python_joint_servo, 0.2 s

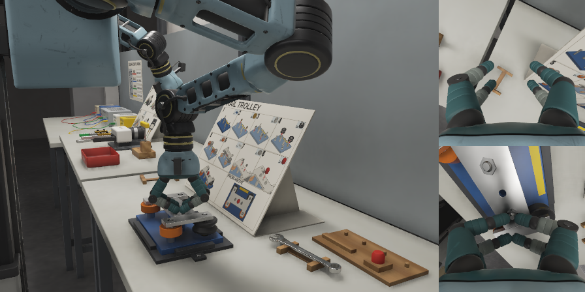R joints 74 13 -118 117 -115 75 -46, 236 -18 62, -3 -8 -100, 93 -38 0, 5, tips 19 -10 109, 19 11 109, -19 7 109, -19 -7 109. L joints 24 111 -46 134 -120 50 -16, 397 429 224, 43 20 -88, 42 -91 0, 56, tips 19 36 131, 19 -36 131, -19 -36 131, -19 36 131. Torso joints 842. Base. Camera -11 -735 353, 42 89 -19, 90 -43 0
right.servo_j([1.297, 0.219, -2.051, 2.037, -2.015, 1.305, -0.802])
right.gripper.move(0.005)
right.move_thumb(0.019, -0.010, 0.109)
right.move_index(0.019, 0.011, 0.109)
right.move_middle(-0.019, 0.007, 0.109)
right.move_ring(-0.019, -0.007, 0.109)
left.servo_j([0.415, 1.936, -0.796, 2.334, -2.098, 0.878, -0.281])
left.gripper.move(0.056)
left.move_thumb(0.019, 0.036, 0.131)
left.move_index(0.019, -0.036, 0.131)
left.move_middle(-0.019, -0.036, 0.131)
left.move_ring(-0.019, 0.036, 0.131)
torso.move(0.842)
base.move(0.000, 0.000, 0.000)

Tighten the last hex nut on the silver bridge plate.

right.servo_j([1.298, 0.221, -2.051, 2.039, -2.014, 1.306, -0.803])
right.gripper.move(0.000)
right.move_thumb(0.019, -0.007, 0.107)
right.move_index(0.019, 0.006, 0.107)
right.move_middle(-0.019, 0.004, 0.106)
right.move_ring(-0.019, -0.004, 0.106)
left.servo_j([0.415, 1.935, -0.795, 2.334, -2.098, 0.879, -0.281])
